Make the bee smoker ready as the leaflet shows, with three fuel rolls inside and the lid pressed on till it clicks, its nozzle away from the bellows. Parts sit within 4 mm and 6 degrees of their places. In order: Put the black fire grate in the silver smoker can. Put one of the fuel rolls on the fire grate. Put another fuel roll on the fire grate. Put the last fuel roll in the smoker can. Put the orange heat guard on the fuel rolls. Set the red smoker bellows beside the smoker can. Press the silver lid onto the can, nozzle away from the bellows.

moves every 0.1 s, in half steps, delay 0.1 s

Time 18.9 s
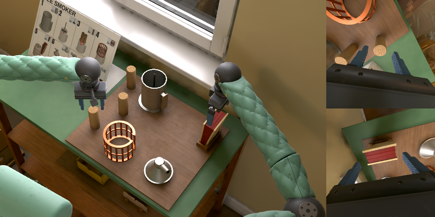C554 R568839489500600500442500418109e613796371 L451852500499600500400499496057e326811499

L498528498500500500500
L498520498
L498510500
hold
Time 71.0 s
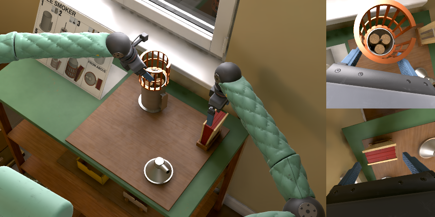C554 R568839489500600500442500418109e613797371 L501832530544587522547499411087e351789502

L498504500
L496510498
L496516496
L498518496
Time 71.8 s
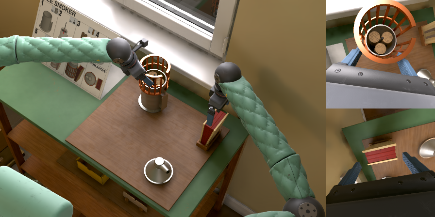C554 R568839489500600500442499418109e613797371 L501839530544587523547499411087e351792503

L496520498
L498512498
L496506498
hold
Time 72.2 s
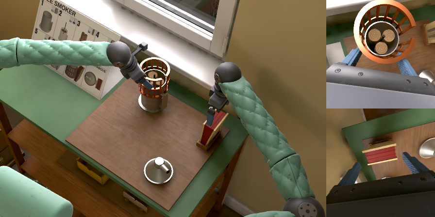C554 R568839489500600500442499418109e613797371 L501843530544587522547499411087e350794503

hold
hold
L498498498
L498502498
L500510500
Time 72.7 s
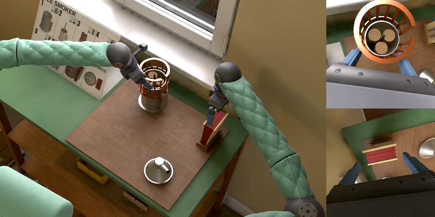C554 R568839489500600500442500418109e613797371 L501844530544587523547499412087e350795503

L500516500
L498518500
L498518500
L498518498
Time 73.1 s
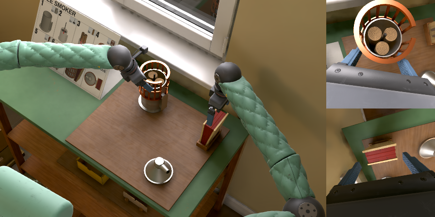C554 R568839489500600500442499418109e613797371 L501848530544587522547499412087e351797503

L498518498e510512504
L498518500
L496518500
L496514500
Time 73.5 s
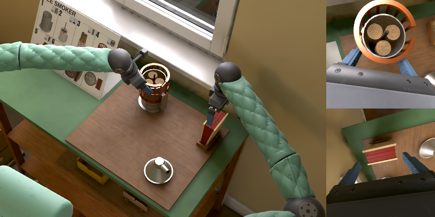C554 R568839489500600500442500418109e613797371 L501853530544587522547499411087e351798504

L498506500
hold
hold
hold
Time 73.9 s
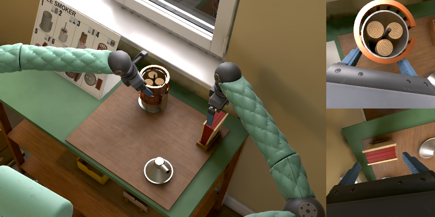C554 R568839489500600500442499418109e613797371 L501855530544587522547499411087e351800504

L498498498
hold
L496500498
L496500496
hold
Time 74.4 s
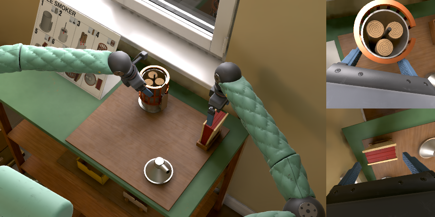C554 R568839489500600500442499418109e613797371 L501856530544587522547499411087e351800504

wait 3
L498498498
L498500498
L498504498
L496504498
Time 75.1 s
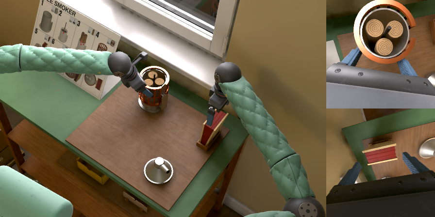C554 R568839489500600500442500418109e613797371 L501856530544587522547499411087e351800504

L496504498
hold
L498498498
hold
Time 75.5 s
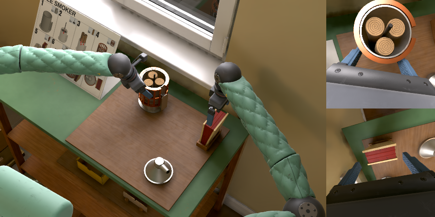C554 R568839489500600500442499418109e613797371 L501858530544587523547499412087e351801504

hold
L498500500
L500504500
L498510500
L498516498
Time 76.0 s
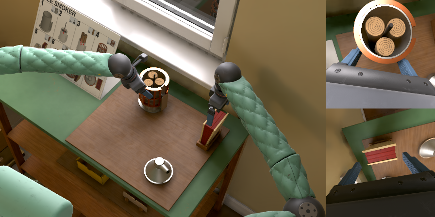C554 R568839489500600500442500418109e613797371 L501859530544587522547499411087e351802504

L496520498
L496520500
L498518500
L498516498
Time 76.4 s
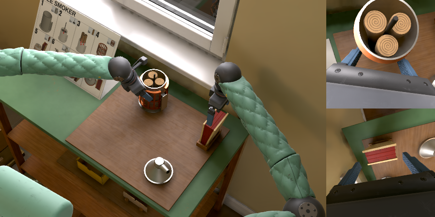C554 R568839489500600500442499418109e613797371 L501863530544587522547499412087e351804505

L498510498
L498504498
hold
hold
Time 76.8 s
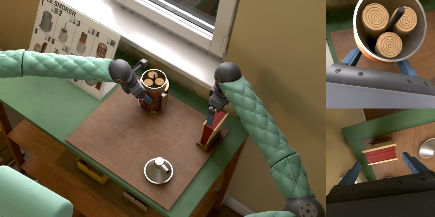C554 R568839489500600500442499418109e613797371 L501866530544587522547499412087e351806505

L496496500
hold
hold
hold
L498496498500500500523
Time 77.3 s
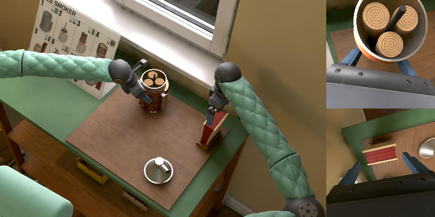C554 R568839489500600500442500418109e613797371 L501867530544587522547499411087e351806505

hold
hold
L498498498
hold
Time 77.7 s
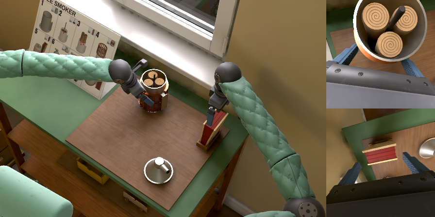C554 R568839489500600500442500418109e613797371 L501867530544587522547499412110e351806505

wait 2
R496498500 L494492496
R496502500 L488484494e502496500
R496508500 L480472492
R496512498 L474462488
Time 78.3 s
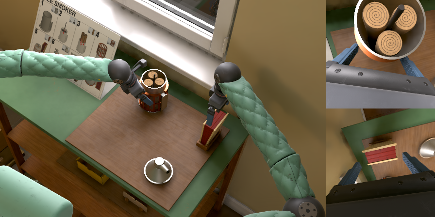C554 R568840489499600500442499418109e613797371 L500865530544587522547499412110e350805505

R496516498 L466456484
R498516500 L460456482
R496516500 L454458480
R496516500 L450460478
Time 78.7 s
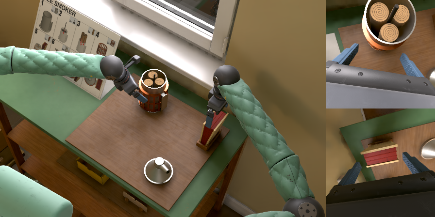C554 R568844489500600500442500418109e613799371 L492856526544587523547499412110e340800502

R496516498 L442460478e452484484
R496514498e496508512 L432456478
R498514498 L428456478
R496512500 L432456480
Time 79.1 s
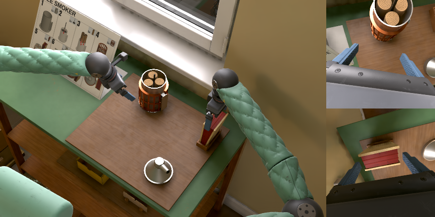C554 R567848489499600500442499418109e613800371 L481849522544587523547499412110e330796498

R498518500 L434458480
R500518500 L436456478
R500518498 L436456474
R498516498 L432458474
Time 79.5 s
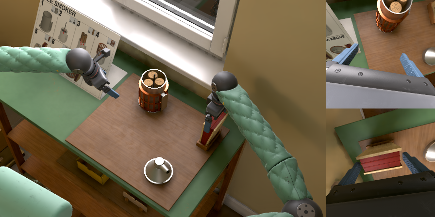C554 R567852489500600500442499418109e614801371 L466839518544587523547499412110e316794493

R496516498 L432460476e446494472
R496514498 L436462478
R498508500 L452474484
R498504500 L468486490
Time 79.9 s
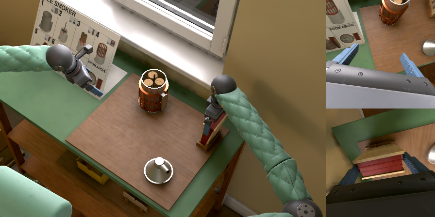C554 R567856489500600500442500418109e614802371 L452831512544587523547499412110e303792485

R498500500 L486492496
hold
L498498498
hold
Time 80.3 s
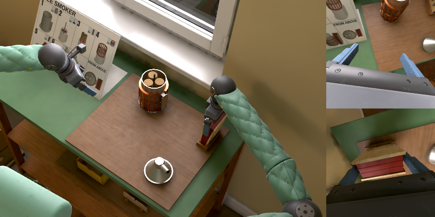C554 R567857489500600500442499418109e614803371 L448829511544587522546499411110e299793483

hold
hold
R500498498500500500460
R500498498500500500460
R498496498500500500460
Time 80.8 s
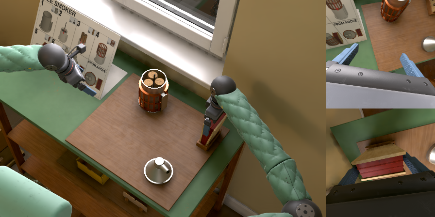C554 R567857489500600500442499418109e614803371 L448829511544587522547499412110e299793483

hold
hold
hold
R498498500500500500460
R500498500500500500490
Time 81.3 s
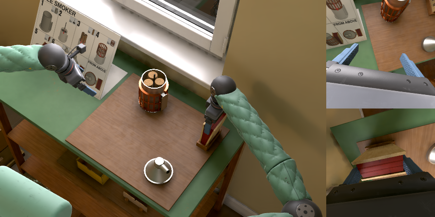C554 R567857489499600500442499418091e614803371 L448829511544587522547499411110e299793483

R500498498502500498490
R498498498502500498490
R498498498500500500500
hold
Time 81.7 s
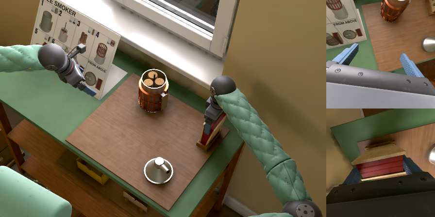C554 R567857489500600500442500418091e614803371 L448829511544587522547499411110e299793483

hold
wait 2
R498492498
R498484498
R498468498
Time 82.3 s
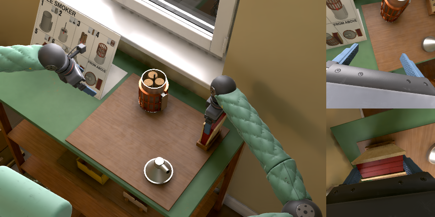C554 R567857489500600500442499418091e614803371 L448829511544587522547499411110e299793483

R498456498
R494448500
R490448504
R482454508500502500500
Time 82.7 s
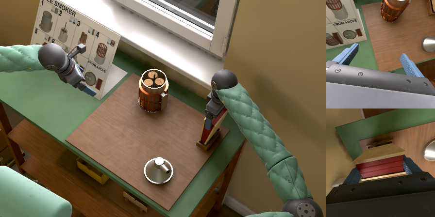C554 R566848489499600500442500418091e614801371 L448829511544587522547499412110e299793483

R472464510500506500500
R456470520500510500500
R444476528500512500500e476482556
R434480532500514498500
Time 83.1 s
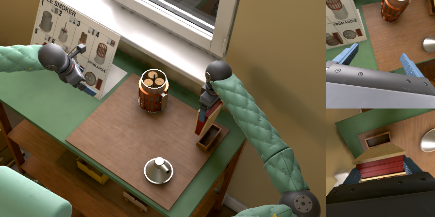C554 R559841493499600500438499422091e611797376 L448829511544587522547499412110e299793483

R432480532502514498500
R430478532502514500500
R434478530500512502500
R440480528500512500500e466486558 L500496496
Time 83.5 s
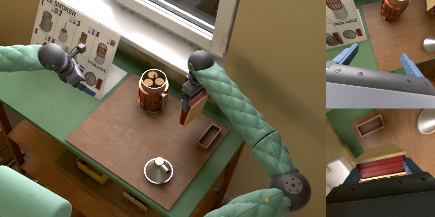C554 R544837501500600500430500429091e606793388 L448829511544587522547499411110e299793483

R452486524500512500500
R458490526
R460494528
R466498530
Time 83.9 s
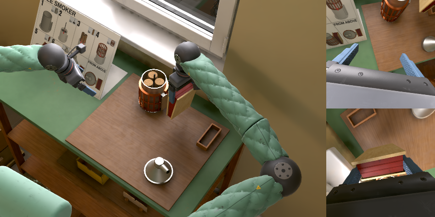C554 R534835507500600499425499433091e600790398 L448829511544587522547499412110e299793483

R470500530
R472500528
R476498524
R482496518
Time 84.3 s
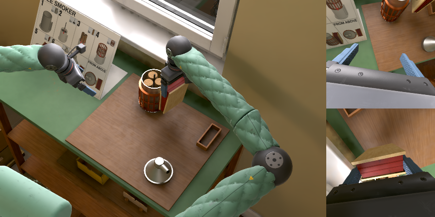C554 R527836514500600499425499433091e595790406 L448829511544587522547499412110e299793483

R490496510
R496496504
hold
hold
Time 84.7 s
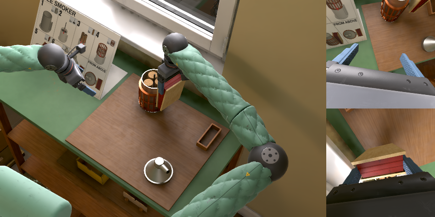C554 R525836517500600500425499433091e592790409 L448829511544587522547499411110e299793483

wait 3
R504498496
hold
hold
R500496496
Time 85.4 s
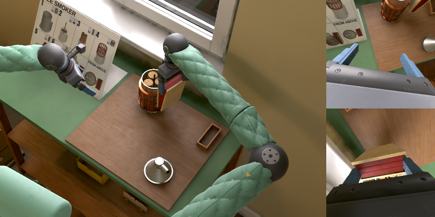C554 R525836517500600500425499433091e592790409 L448829511544587522547499412110e299793483

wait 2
R500496498
R500498498
R498500500e492502512
R498502500
R498502500
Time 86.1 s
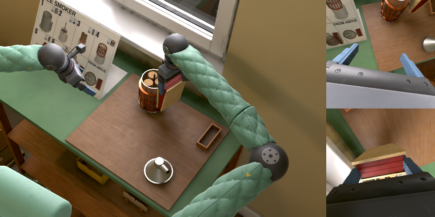C554 R525837517500600500425499433091e592790409 L448829511544587522547499411110e299793483

R498502498
R498500498
hold
hold
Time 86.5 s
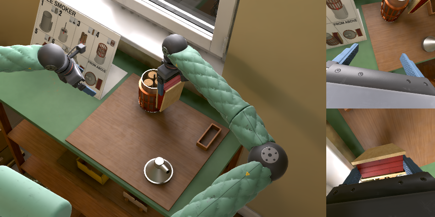C554 R525838517500600500425499433091e592790410 L448829511544587522547499411110e299793483

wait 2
R502498498
R502500500
R502502500
R500502498
